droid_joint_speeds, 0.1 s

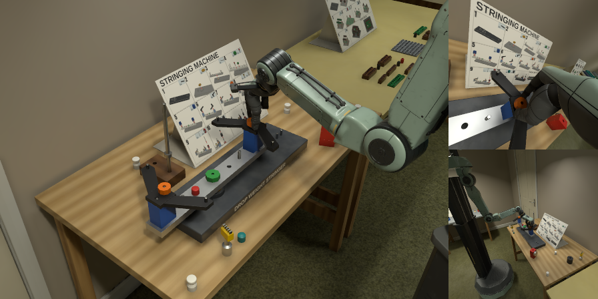R joints -22 7 97 -20 -72 33, 599 154 188, 0 0 -100, 98 -19 0, 14, tips 19 33 149, 21 78 150, 8 54 83, -13 51 74. Torso joints 819. Base. Camera -418 601 895, 76 -27 -59, -33 -94 1

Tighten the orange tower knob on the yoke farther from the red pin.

[0.00, 0.00, 0.00, 0.00, 0.00, 0.00, 0.83, -0.003, -0.025, 0.000, -0.006, 0.016, 0.001, 0.000, 0.000, 0.000, 0.000, 0.000, 0.000, 0.000, 0.000, 0.000, 0.00]
